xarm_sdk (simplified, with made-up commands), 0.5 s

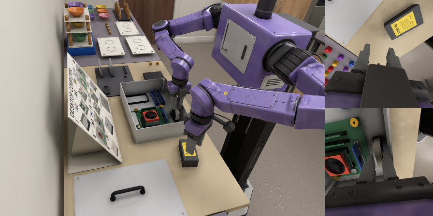R 337 -22 82, 0 0 -100, -100 -2 0, 20. L 393 281 154, 0 0 -100, -82 -57 0, 40. Base. Camera 702 753 740, -28 -73 -62, -95 30 8
right.set_servo_cartesian([337.5, -22.1, 81.6, -179.9, 0.1, -89.1])
right.set_gripper_position(178)
left.set_servo_cartesian([393.3, 281.4, 153.7, 179.8, 0.1, -55.4])
left.set_gripper_position(359)
base.move(0.0, 0.0, 0.0)

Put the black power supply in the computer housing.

right.set_servo_cartesian([365.0, -112.0, 139.5, -180.2, -0.1, -101.7])
left.set_servo_cartesian([367.0, 214.5, 95.0, 179.9, -0.1, -98.0])
left.set_gripper_position(721)
